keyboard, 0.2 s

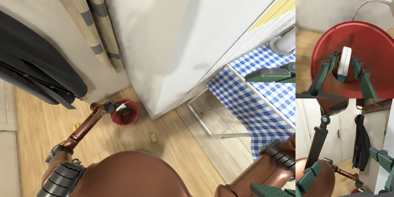R 141 135 8, -99 7 10, 8 -24 97, 138. L -271 981 282, 54 81 24, 41 0 -91, 46. Head 15 69. Camera 1238, 0 93 36, 100 0 0

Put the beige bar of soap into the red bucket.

L> a5 r11 s2
